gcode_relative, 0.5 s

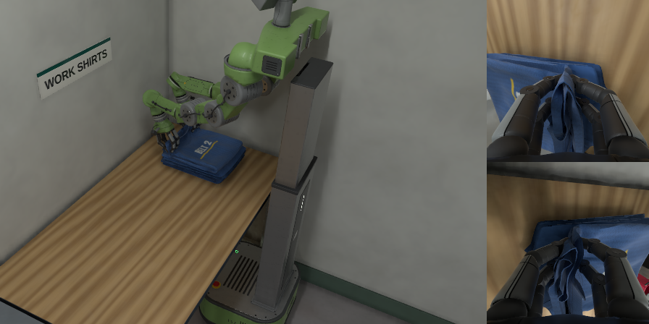R 487 -217 889, -37 0 -93, -93 -1 37, 2, tips 18 0 145, 18 18 144, -18 9 148, -18 -8 147. L 487 -14 889, -37 0 -93, 93 0 -37, 1, tips 19 6 145, 18 -11 148, -18 -11 149, -18 7 144. Base. Camera -456 1583 2195, 27 -76 -59, -91 -40 9

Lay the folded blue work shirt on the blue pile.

T1 G91 G1 X0.6 Y-0.8 Z-1.7 A0.0 B0.0 C0.0 S0.0
T2 G91 G1 X0.2 Y-0.3 Z-1.1 A0.0 B0.0 C0.0 S0.0
